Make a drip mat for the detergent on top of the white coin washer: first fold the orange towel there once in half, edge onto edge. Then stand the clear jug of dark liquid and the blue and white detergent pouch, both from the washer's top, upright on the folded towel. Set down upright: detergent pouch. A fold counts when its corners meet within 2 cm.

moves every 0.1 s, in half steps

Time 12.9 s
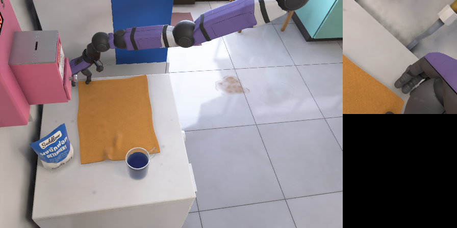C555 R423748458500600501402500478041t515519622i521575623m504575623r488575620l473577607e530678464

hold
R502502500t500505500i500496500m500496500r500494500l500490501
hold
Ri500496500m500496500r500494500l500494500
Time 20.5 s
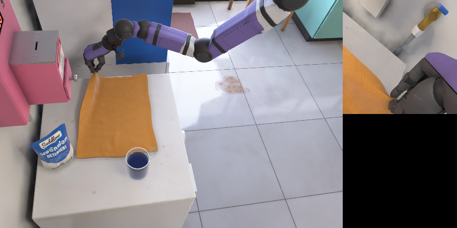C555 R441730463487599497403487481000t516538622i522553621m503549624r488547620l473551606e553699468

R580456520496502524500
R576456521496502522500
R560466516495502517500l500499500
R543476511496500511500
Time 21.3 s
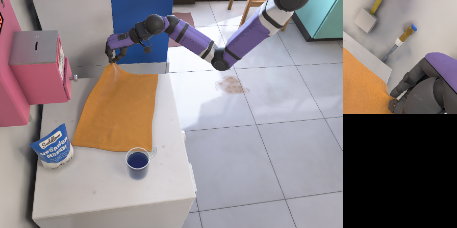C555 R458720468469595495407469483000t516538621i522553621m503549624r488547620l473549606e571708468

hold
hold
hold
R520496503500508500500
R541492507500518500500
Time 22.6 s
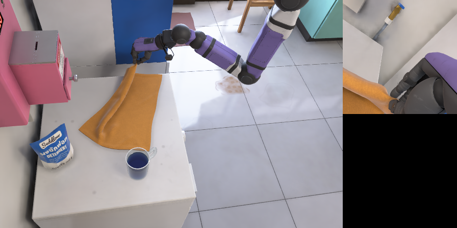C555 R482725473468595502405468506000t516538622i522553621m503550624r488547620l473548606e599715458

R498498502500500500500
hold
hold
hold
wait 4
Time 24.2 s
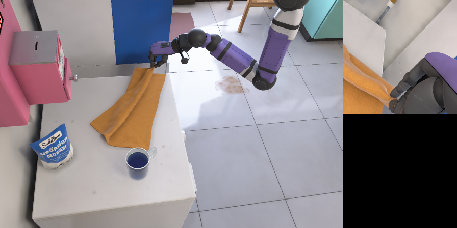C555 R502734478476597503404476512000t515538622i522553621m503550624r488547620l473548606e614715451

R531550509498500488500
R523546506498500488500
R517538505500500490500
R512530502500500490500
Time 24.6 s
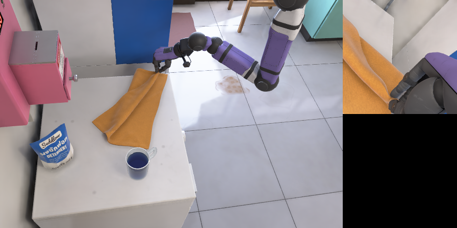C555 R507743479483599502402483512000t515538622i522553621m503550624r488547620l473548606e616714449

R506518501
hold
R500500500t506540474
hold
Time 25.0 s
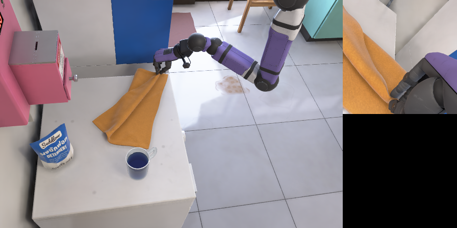C555 R507744479485599502402485512000t515538622i522553621m503550624r488547620l473548606e616714449

Rt506539476m502486492
Rt504527486i498487494m501495496r499507501l498507502
R500498500t500501498i499508501m500514499r499518501l497519503
R500496500t500481501i500518502m500527500r499527500l499526501
Rt500476501i502523502m501522499r500522499l501520500
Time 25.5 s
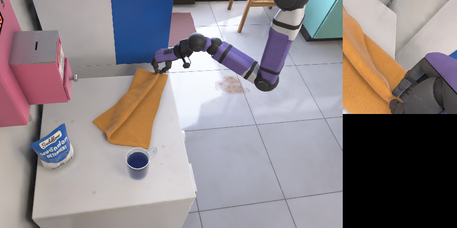C555 R507744479485599502402485512012t515536621i520561622m503563624r486565621l470566608e616714449

R500496500t500480501i501518501m501514499r501513499
R500494500t500492500i501508500m500505499r501505499l502507499
R498486500t500499500
R498476500m500501500
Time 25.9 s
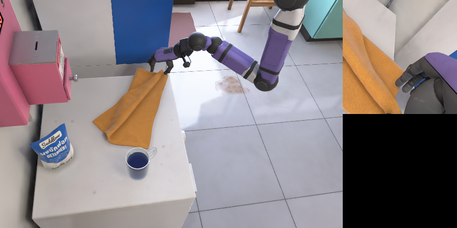C555 R507743479485599502402485512046t515517622i521578623m504577623r487578620l472579607e615714450

R496458499
R492444499500498500500
R469452491500490498500
R438470481501480496500
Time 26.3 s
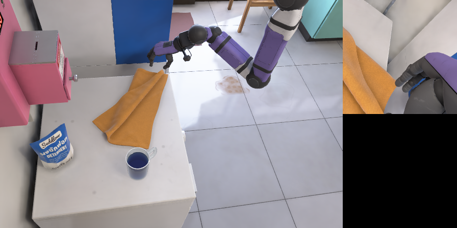C555 R505733478485599502402485509045t515517622i521578623m504578623r487578620l473580607e606715455

R410488469501472494500
R397500462499468492500
R394508458499468492500
R391508461501468494500
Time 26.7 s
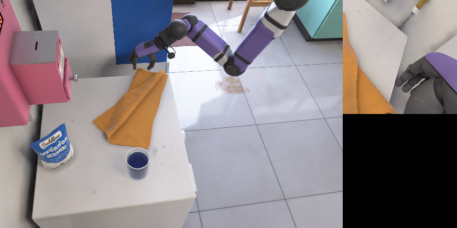C555 R486732471490600500401490489045t515517622i521578623m504578623r487578620l473580607e583712467

R393508460501466494500
R393508462501466494500
R393506462501466494500
R395508460501468494500
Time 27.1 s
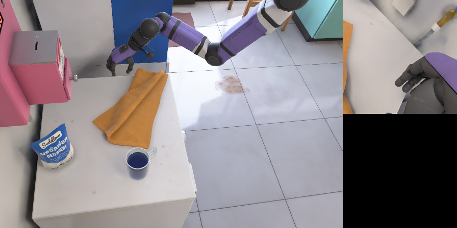C555 R464734463495600500406496466045t515517622i521578623m504578623r487578620l473580607e562704471

R399506463501470494500
R406506468501472496500
R427506473500476498500
R448506481500484498500
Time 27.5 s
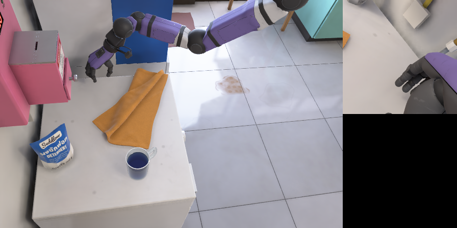C555 R446735456499600500415499448045t515517622i521578623m504578623r487578620l473580607e543691472

R471504489502492498500
hold
hold
R502502502500500502500
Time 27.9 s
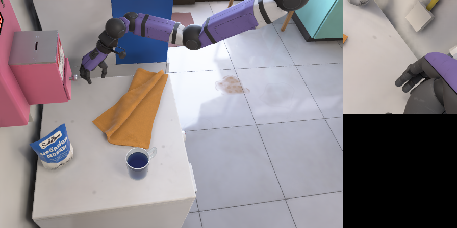C555 R442735454500600501417501444045t515517622i521578623m504578623r487578620l473580607e539687472

hold
hold
B499506500
B499518500
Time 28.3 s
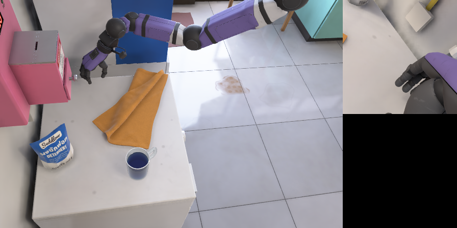C555 R442735455500600500417500444045t515517622i521578623m504578623r487578620l473580607e540687472

B499533501
B499547501
R501500496 B498557501
B498562501
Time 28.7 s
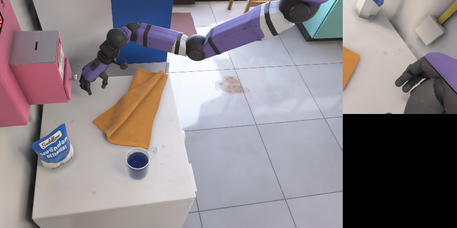C555 R445735437500600500417500444045t515517622i521578623m504578623r487578620l473580607e542687455

B498561502
B498555501
B498544501
B499531500
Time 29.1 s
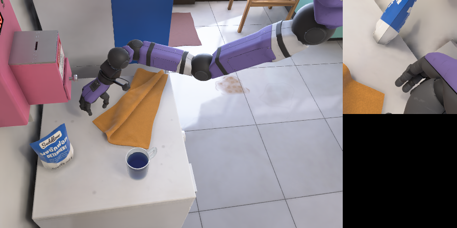C555 R449735413500600500417500444045t515517622i521578623m504578623r487578620l473580607e546687432

B500515500
hold
hold
hold
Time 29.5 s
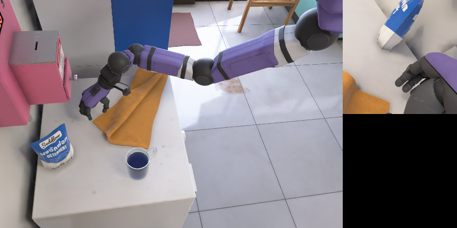C555 R450735410500600500417500444045t515517622i521578623m504578623r487578620l473580607e547687428

hold
hold
R502512500500492500500
R502526498500482500500
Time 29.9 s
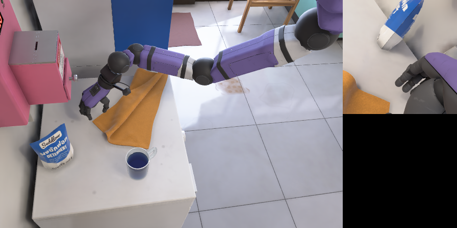C555 R450736410500600500418500442045t515517622i521578623m504578623r487578620l473580607e547687428

R502536498500476500500
R503538496498474500500
R502538498498480500500
R502534500500486500500
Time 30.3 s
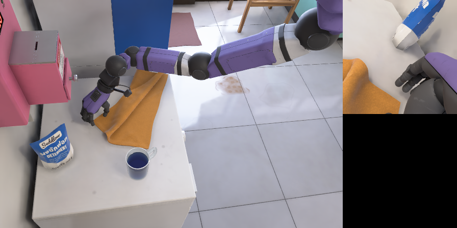C555 R450744409500600500429500430045t515517622i521578623m504578623r487578620l473580607e543682430

R502530500
R502524500
R500516500500500500500
hold
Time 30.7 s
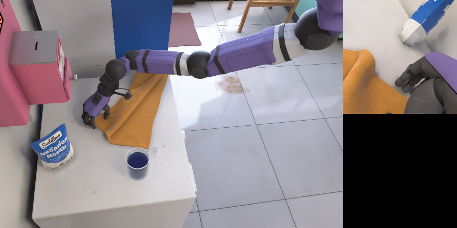C555 R451748409500600500431500428046t515517622i521578623m504578623r487578620l473580607e542681430

hold
hold
Rt499504500i500496500m500496500r500495500l500496501
Rt499505500i500495500m500495500l500495501
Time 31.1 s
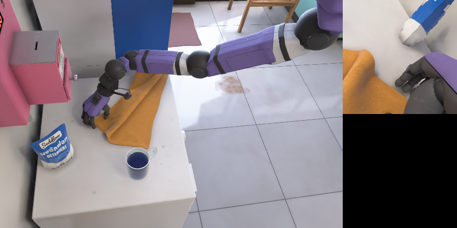C555 R450748409500600500431500428043t515518622i521576623m504576623r487575620l472578607e542681430

Ri500495500m500495500r500495500l500495501
R502504498t500505500i500496500m500495500r500495500l500495500
Ri500497500m500495500r500495500l500495500
Rt500505500i500497500m500495500r500494500l500495500
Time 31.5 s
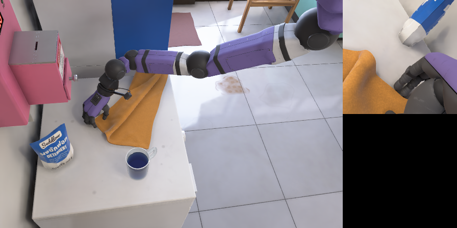C555 R450748410500600500431500428034t515521622i521571623m504569623r487569620l472571608e542681430

Rt500505500i500497500m500495500r500494500l500493500
Rt500505500i500497500m500495500r500494500
Rt500506500i500497500m500495500r500494500l500495500
Rt500506500i500497500m500495500r500494500l500496500
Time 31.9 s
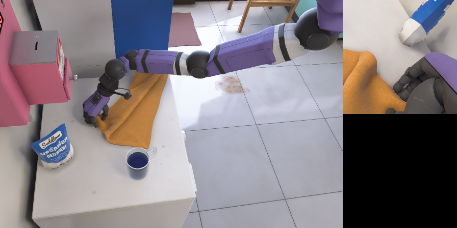C555 R450748409500600500431500428024t514526622i521567623m504563623r487561620l472564608e542681430

Rt500506500i500497500m500495500r500494500l500496500
Rt501506500i500497500m500495500r500494500l500496500
Rt501506500i500496500m500495500r500494500l500496500
Rt501506500m500495500r500494500l500496500
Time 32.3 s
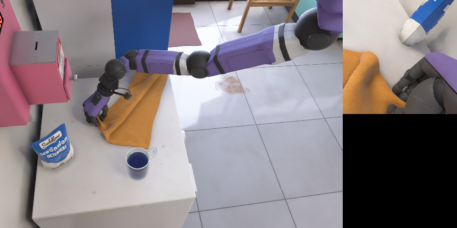C555 R450748410500600500431500428013t515531622i521563623m504557623r487553620l472559608e542681430

Rt500507500i500496500m500495500r500494500l500495499
Rt500506499i500496499m500495500r500495500l500495499
Rt500507499i500495499m500494500
Rt500507499m500494499l501500500
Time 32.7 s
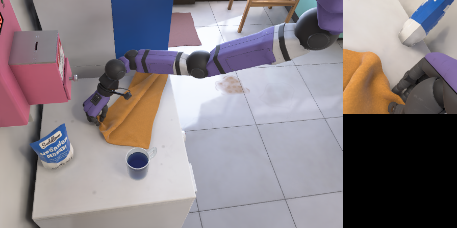C555 R450748409500600500431500428005t515535623i521558622m504552624r487548620l472554607e542681430

Rt500502499i499500500m500495499
Ri500496499
hold
Ri500496499l500504501
Ri500495499
hold
Ri500495499
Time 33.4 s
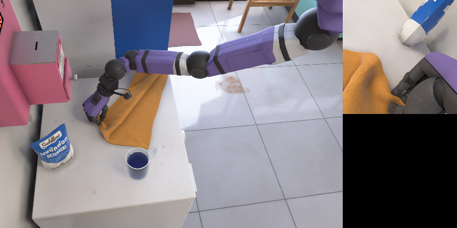C555 R450748409500600500431500427003t515534622i522553621m504550624r487548620l473559608e542681430

Ri500495499
Rt501509498i499496499m501495498l500499500
Rt503525489i498488495m501491495l500498500
Rt506538479i498481491m502486493l500497500
Rt507542475i499477489m502485492
Rt507540475l500498500
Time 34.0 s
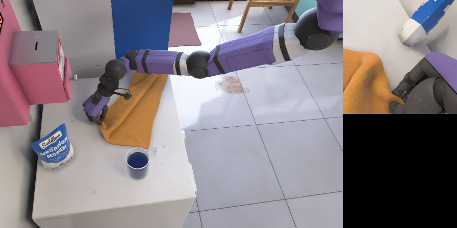C555 R450748409500600500431500428000t515537622i521553620m503550624r487548620l472556607e542681430

Rl500498500
Rt507540474i498477488
Rl501498500
Rt507540475i498476488
Rl500498500
hold
hold
Rl500498500
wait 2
Rl501498500
hold
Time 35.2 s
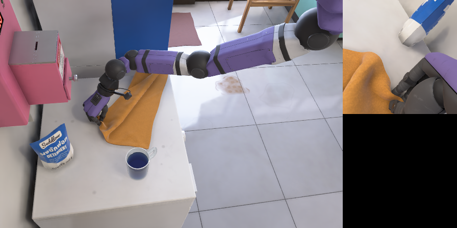C555 R450748409500600500431500428000t515538622i521553621m503550624r487548620l473549606e542681430

hold
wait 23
R509486497503496509500
R517468495507492517500
R526458492512490526500
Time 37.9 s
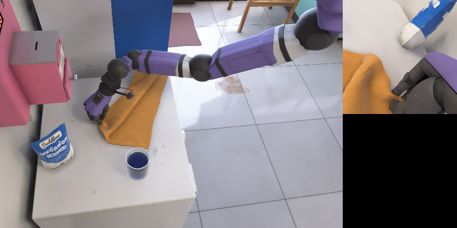C555 R452745409494600502433498426000t515538621i521553621m503550624r487548620l473549606e546686430

R528456491513490531500
R532460489513488533500
R534466490515486533500
R532470493515486533500
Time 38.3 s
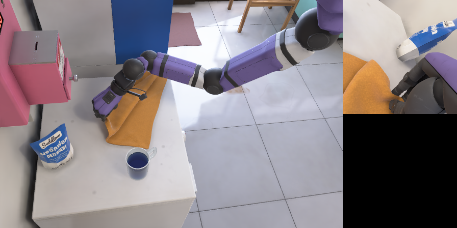C555 R457737407471595510441491420000t515539621i521553621m503550624r487548620l473549606e560698426

R532472491515486533500
R530476493515488533500
R528480493515488533500
R526484492515486533500m503485491
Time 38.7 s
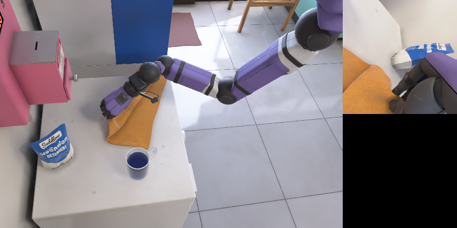C555 R462732406449584516451487414000t515539621i522554621m503550624r487548620l473549606e574707423

R525486494515486533500
R525486494515486533500
R525486494515488533500
R523486494514488535500
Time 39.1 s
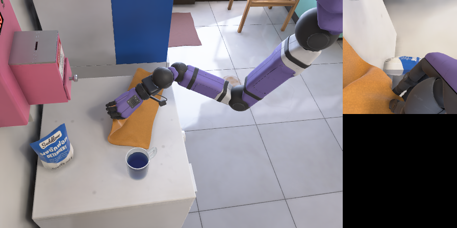C555 R467728405429568518463486408000t515539621i522554621m503550624r487548620l473549606e586711419

R525488494514488535500
R525490494515486533500
R523488496515486533500
R521488495515486533500
